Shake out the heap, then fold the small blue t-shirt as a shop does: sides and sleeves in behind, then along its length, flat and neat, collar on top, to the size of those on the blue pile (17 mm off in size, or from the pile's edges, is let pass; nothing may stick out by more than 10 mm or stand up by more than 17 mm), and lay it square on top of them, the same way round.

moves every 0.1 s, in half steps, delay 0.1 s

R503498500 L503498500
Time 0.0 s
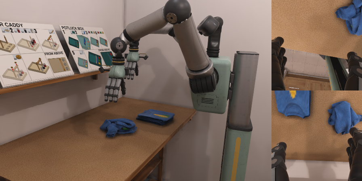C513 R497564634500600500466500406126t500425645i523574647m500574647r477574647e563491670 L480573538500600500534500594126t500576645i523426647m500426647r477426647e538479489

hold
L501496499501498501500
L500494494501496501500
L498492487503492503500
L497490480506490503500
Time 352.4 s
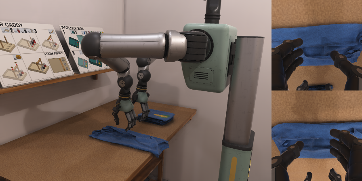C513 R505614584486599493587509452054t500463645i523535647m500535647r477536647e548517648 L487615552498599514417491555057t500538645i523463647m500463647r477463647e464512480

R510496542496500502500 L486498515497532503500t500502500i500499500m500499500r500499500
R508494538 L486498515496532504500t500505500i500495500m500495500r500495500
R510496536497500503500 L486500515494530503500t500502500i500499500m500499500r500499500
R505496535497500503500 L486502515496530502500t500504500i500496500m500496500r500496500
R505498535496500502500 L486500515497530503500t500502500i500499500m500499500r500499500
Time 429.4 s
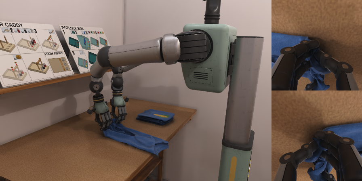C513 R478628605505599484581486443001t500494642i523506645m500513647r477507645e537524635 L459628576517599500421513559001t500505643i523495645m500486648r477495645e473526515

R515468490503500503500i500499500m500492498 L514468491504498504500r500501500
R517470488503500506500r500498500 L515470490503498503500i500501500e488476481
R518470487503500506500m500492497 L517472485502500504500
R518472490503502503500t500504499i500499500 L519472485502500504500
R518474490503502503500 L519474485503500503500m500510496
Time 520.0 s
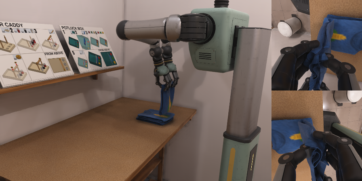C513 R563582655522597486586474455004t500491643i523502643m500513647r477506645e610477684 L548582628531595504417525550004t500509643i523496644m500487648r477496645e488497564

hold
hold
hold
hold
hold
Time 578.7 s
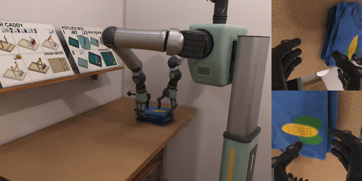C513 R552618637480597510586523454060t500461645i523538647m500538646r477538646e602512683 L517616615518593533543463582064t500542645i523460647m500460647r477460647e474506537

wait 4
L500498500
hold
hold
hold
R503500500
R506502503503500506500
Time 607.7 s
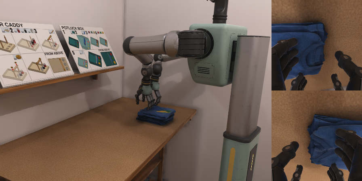C513 R529616670485599495591512460077t500452645i523547647m500547646r477547646e609523684 L517616649495599516417487554078t500549645i523453647m500453647r477453647e496516572

R497504494500514500500 L503506506497486500500
R498500496500506500500 L501502501
hold
hold
hold
hold
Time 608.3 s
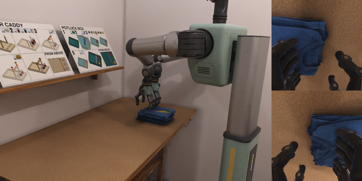C513 R528617670485599497587512452079t500450645i523547647m500547646r477547646e608525684 L517618651494599514413488547079t500549645i523452647m500452647r477453647e500518576

R503500497 L500500497
R501502499 L500502497
R500506497 L501506496
R500508497 L501508496
R501510496 L500510497
R501510496 L500510497
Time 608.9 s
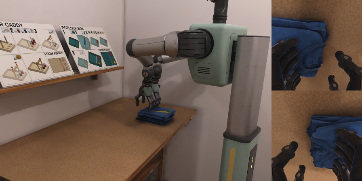C513 R528619670485599497587512452079t500450645i523547647m500547646r477547646e608525684 L517619650494599514413488547079t500549645i523452647m500452647r477453647e500519576

R501508496 L500510497
R501508499 L501510496
R501510499e489500498 L501508496
R500508497 L501506496
R499506499 L500506497
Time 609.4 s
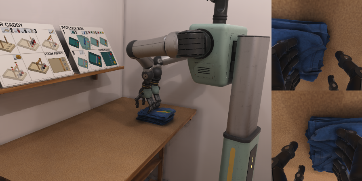C513 R529622670485599497587511452079t500450645i523547647m500547646r477547646e608526683 L517622650494599514413488547079t500549645i523452647m500452647r477453647e501521576

R500504497 L500504497
hold
hold
R499502499 L498502496
R497504500 L496502496m500499499
R494504503503500500500 L490502496
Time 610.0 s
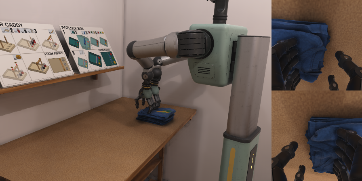C513 R528623670485599497587512452079t500450645i523548646m500548646r477547646e607527683 L517623650494599514413488547079t500549645i523452647m500452647r477453647e501522576

R492502506m500500501 L484502496i500499499
R489502509m500500501 L481502496499498501500
R488502510r500500501 L480502498
R488502510i500498501m500497501 L483500501i500501500m500501500
R488502510 L482500499
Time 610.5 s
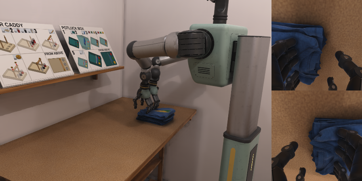C513 R526624672486599497587511452083t500451645i523549646m500551647r477548646e604527682 L514624650494599513412489547080t500549645i523450646m500451646r477452647e501522576

R489500509m500495500 L484500499i500503501
R490502507i500497500m500494500r500499500 L489500498m500502501
Ri500497500m500493500 L493498499i500504501r500500499
Ri500496500
Rm500494500 Li500504501
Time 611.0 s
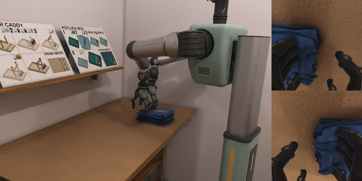C513 R524624674486599497587511452082t500450645i523549647m500550647r477549647e602526682 L510623651494599513412489547080t500549645i523450646m500451647r477452647e501521575

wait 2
Rr500499499 Li500503500r500500501
hold
R499500501i500496500 L496500499
R497498503r500499500 L493500502
R496496502 L492496503
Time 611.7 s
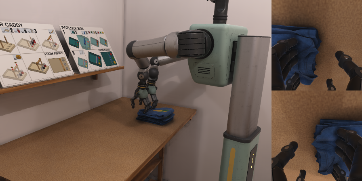C513 R524624674486599497587511452079t500450645i523548647m500547646r477548646e603526682 L510623651494599513412489547080t500549645i523453647m500452647r477452647e501521575

R497490500m500498501 L494492500m500502500
R499484499i500499500m500499501 L496486499i500501500
R499480499i500501500r500500501 L497482497m500501500
R497480500i500502500m500502500 L497482497i500499500m500499500
R493480502r500501500 L496484499
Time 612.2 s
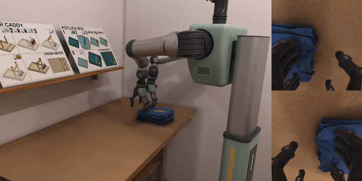C513 R523621675485599498587512452078t500450645i523546647m500545647r477547647e603525682 L508621652494599513412488547078t500549645i523454647m500453647r477452647e500520575

R492484503501500499500i500502500m500502499 L494484500i500498500
R490486505 L493486502
R492488506 L490488502
R492488506m500501500 L493488502
R493490504 L494490500
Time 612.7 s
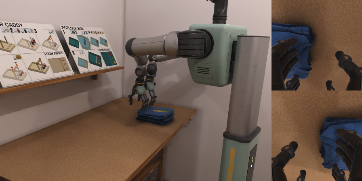C513 R521617677486599498587512452080t500450645i523548647m500547646r477548646e601523682 L506617652494599513412488547079t500549645i523452647m500452647r477452647e500518575

R494494503 L494492500
L496496499499500501500
R500498497
hold
hold
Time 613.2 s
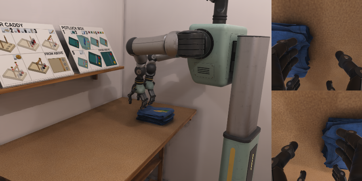C513 R519616678486599498587512452080t500450645i523548647m500548647r477548646e600523681 L505616653493599512412488547079t500549645i523452647m500452647r477452647e501517576

L501498496
hold
L501498496
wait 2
R517494488r500499500 L517494488501500499500t500499500i500501500m500501500r500501500
R532492478500500497500t500502500i500498500m500498500r500498500 L536492479500500497500t500497500
R549492469498500496500i500499500m500499500 L553492473498502496500t500499500e494498495
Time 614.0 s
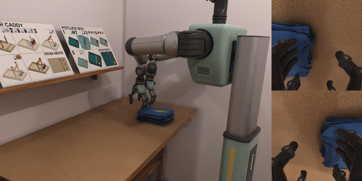C513 R522616677486599498587511452080t500450645i523548647m500548647r477548646e601522682 L507616652494599513412489547079t500549645i523452647m500453647r477452647e500517575

R558494461498500493500t500506500i500497500m500497500r500497500 L568496468498502493500t500496500i500504500m500504500r500504500e496496496
R564496458497500492500t500502500m500497500r500497500 L571498465498500493500t500498500i500501500m500501500r500501500
R565498457t500503500i500495500m500495500r500495500 L568498465498500493500t500494500i500503500m500503500r500503500
R564500458497498494500t500502500e534494510 L565500465498500493500t500499500
R562502457498498493500t500503500i500496500m500496500r500496500e527482509 L565502465498500493500t500498500i500505500m500505500r500504500
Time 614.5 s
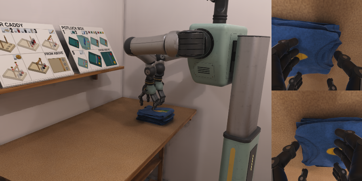C513 R538615667491600497587506452072t500454645i523544647m500544647r477543646e611522685 L525615644500599511412494548072t500545645i523455647m500455647r477455647e497517573

R561504458t500503500r500498500e524488506 L563506465500502494500i500501500m500501500r500501500
R557508463498500496500t500503500i500498500r500498500 L554506469t500494500i500502500m500503500r500503500
R543508472t500501500 L542506476500500497500t500498500i500502500
R529506481498500496500t500501500m500499500 L531506482t500497500
R517504488t500506500i500497500m500497500r500497500 L514504488500500497500t500491499i500506499m500506499r500506499
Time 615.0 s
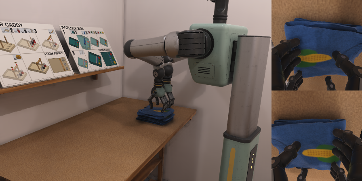C513 R552617658495600495588503452066t500457645i523541647m500541647r477540646e619521687 L540617637503599511412498548065t500542645i523458647m500459647r477458647e497520573

R504500493t500501500i500499500m500499500r500499500 L503500494t500499500i500501500m500501500r500501500
Rr500501500 Lt500502500
Rt500499500i500501500r500501500 Lt500504500
hold
hold
hold
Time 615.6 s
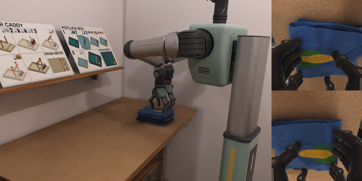C513 R553617657496600495588501452063t500459645i523540647m500539647r477540646e619521687 L541618636504599511412498548063t500541645i523460647m500460647r477460647e497521572

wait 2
R500500497 L500502497
R501504496 L500504497
R501506496 L500506497
R501508496 L501508499
R500508497 L503510497
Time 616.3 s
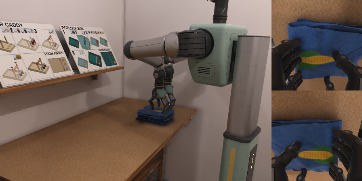C513 R553619657496600495588501452063t500459645i523540647m500539647r477540646e619522687 L540619636504599511412498548063t500542645i523460647m500460647r477460647e497521572

R500508497 L501510496
R503510497 L500508497
R503510497 L500508497
R503510497 L500510497
R503510497 L500510497
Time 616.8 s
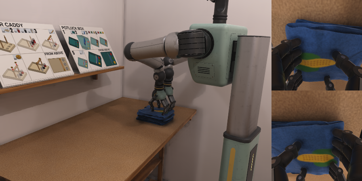C513 R554621657496600495588501452063t500459645i523540647m500540647r477540646e619523686 L541621636504599511412499548063t500542645i523460647m500460647r477460647e498523573

R501510499 L500510497
R499510499 L500510497
R500510497 L500510497
R501510499 L501512496
R501510499 L501514496
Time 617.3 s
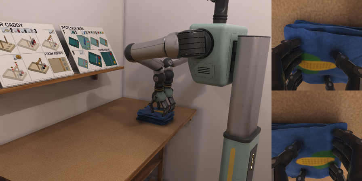C513 R554625657496600495588501452063t500459645i523540647m500540647r477540646e619525686 L541624636505599511412499548063t500541645i523460647m500460647r477460647e498525573

R500496497m500501500 L499498499m500499500
hold
Rt500499500
R501500499 L501500496m500499500
hold
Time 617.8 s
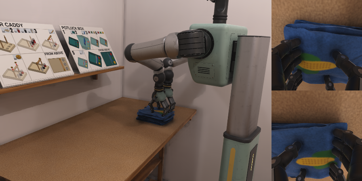C513 R554624657496600495588501452064t500459645i523540646m500540646r477540646e619525686 L541624636505599510412499548064t500542645i523460647m500460646r477460647e499525573

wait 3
R500502497 L500502497i500499500
Rr500501501
hold
Ri500499501 L500504497
R501502499
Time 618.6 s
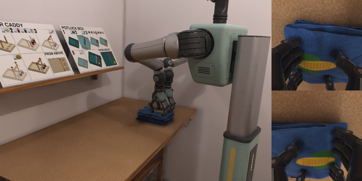C513 R554625657496600495588501452064t500458645i523540646m500540646r477540647e619525686 L541624636504599511412499548064t500542645i523460646m500460646r477460647e498525573

hold
Ri500499500 Lm500499501
Rr500501500
Rm500501501r500501499
R500502497
hold
hold
Ri500499500 Li500499501
Rr500499500 Lm500499500
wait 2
Rt500499500
R501500499m500500499 L498500496
R501494499 L498492496
R500484497r500500501 L498484496
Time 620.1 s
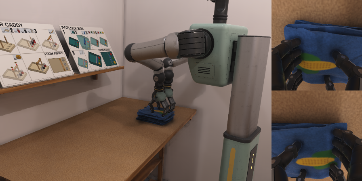C513 R554624657496600495588501452064t500458645i523540647m500540647r477540646e619525686 L541624636505599510412499548064t500542645i523460647m500460647r477460647e498525573

R498474496500500503500m500501500 L497474494m500499500
R496468496 L497470494500500503500
R496468496t500501500 L497470494i500501500m500501500
R497472497i500501500 L500472497i500501499m500501500
R497478497 L500480497
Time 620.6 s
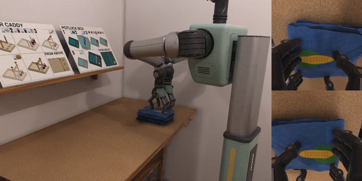C513 R553618657495600495588502452064t500458645i523539647m500540646r477540647e620522687 L540617635503599511412498548064t500542645i523459647m500459647r477460647e497521572

R498486496r500500499 L498488496
R500492497
L499496499
hold
hold
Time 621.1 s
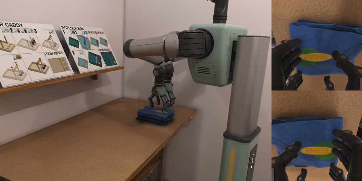C513 R553615657495600495588502452064t500459645i523540647m500540646r477540646e620521687 L540615635503599511412498548064t500542645i523460646m500460647r477460647e496519572

L496498496501508501500
L487496496504516501500
L479492496506524500500
L474492492506528503500
L473492494506532503500
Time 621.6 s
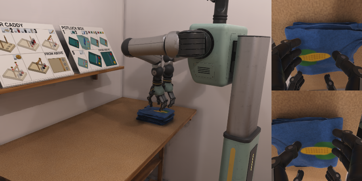C513 R553615657495600495588502452064t500459645i523540647m500540646r477540646e620521687 L536614635504599513420496559064t500542645i523460646m500460647r477460647e494518570

L476494497507532501500
L477494498507532501500
L477496498506532503500
L476496499507532501500
L477496501507532501500
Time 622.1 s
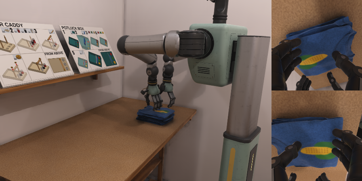C513 R553615657495600495588502452064t500459645i523540647m500540646r477540646e620521687 L529613635506598517441490580064t500542645i523460646m500460647r477460647e490515565

L480496501507530501500
L482496502506530503500
L482498502507532504500
L484498502507532504500e496486496
L487498502507530504500
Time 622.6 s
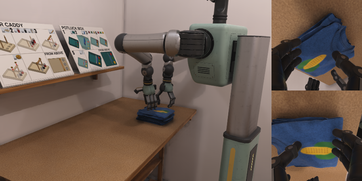C513 R553615657495600495588502452064t500459645i523540647m500540646r477540646e620521687 L524613637510597520468484593064t500542645i523460646m500460647r477460647e487513561

L487500505507530507500
L489504503507532507500
L489506503507532507500
L487504505509530505500
L488504507507530504500
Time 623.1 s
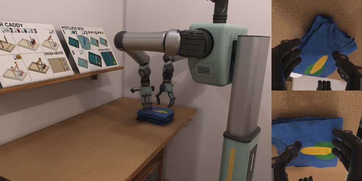C513 R553615657495600495588502452064t500459645i523540647m500540646r477540646e620521687 L521614639511597524498476597064t500542645i523460646m500460647r477460647e486510560

L489506509506530505500
L492508509507530507500
L493510507507530507500
L495508509507530507500
L496508510507530504500
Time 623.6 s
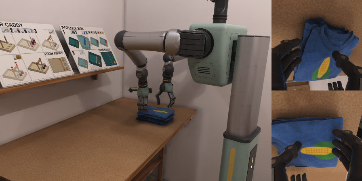C513 R553615657495600495588502452064t500459645i523540647m500540646r477540646e620521687 L518616642513596526527471592064t500542645i523460646m500460647r477460647e486509561

L496508507507526504500
L497506506504520504500
L500504503503514503500
L501502501501508501500
hold
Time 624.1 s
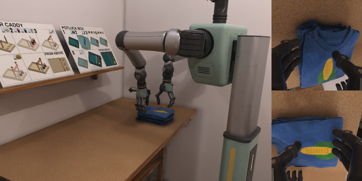C513 R553615657495600495588502452064t500459645i523540647m500540646r477540646e620521687 L517618644515595527545469583064t500542645i523460646m500460647r477460647e488509563

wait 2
L500500497
L500504497
L501506499
L501508499
L503508500
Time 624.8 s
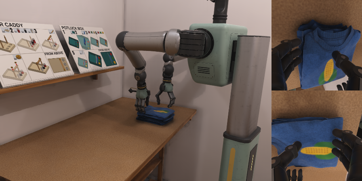C513 R553615657495600495588502452064t500459645i523540647m500540646r477540646e620521687 L517619644515595527546469583064t500542645i523460646m500460647r477460647e488510563

L501508501
L501510501
L501510501
L503508500
L504508501
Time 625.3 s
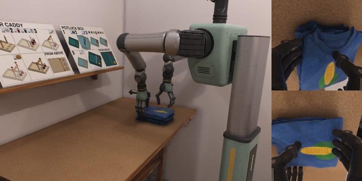C513 R553615657495600495588502452064t500459645i523540647m500540646r477540646e620521687 L518622645515595527546469583064t500542645i523460646m500460647r477460647e489512564

L504506504
L503504506
L500498497
L500500494
hold
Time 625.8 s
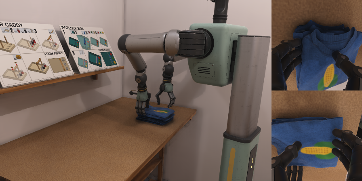C513 R553615657495600495588502452064t500459645i523540647m500540646r477540646e620521687 L518623646515595527546469583064t500542645i523460646m500460647r477460647e490513566

hold
L500500497
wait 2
Lr500500499
L501500499
L501500501
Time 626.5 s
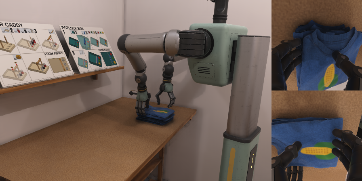C513 R553615657495600495588502452064t500459645i523540647m500540646r477540646e620521687 L518623646515595527546469583064t500542645i523460646m500460647r477460647e490513565

L503500503
L504500504
L504498504i500500501r500500501
L504498504m500501500
L504500504
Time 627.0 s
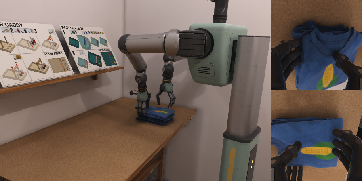C513 R553615657495600495588502452064t500459645i523540647m500540646r477540646e620521687 L519623647515595527546469583064t500542645i523460647m500459647r477459646e491514566

L504500504
L504500504i500501500r500501500
L504500504
L504498504
L504500504m500501500r500501500
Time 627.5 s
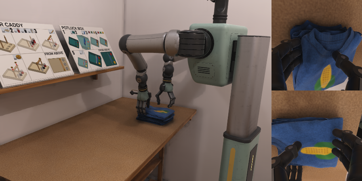C513 R553615657495600495588502452064t500459645i523540647m500540646r477540646e620521687 L519623649515595527546469583064t500542645i523460647m500460647r477460647e492514567

L504500504
L504498501
L504500501m500501500r500502500
hold
hold
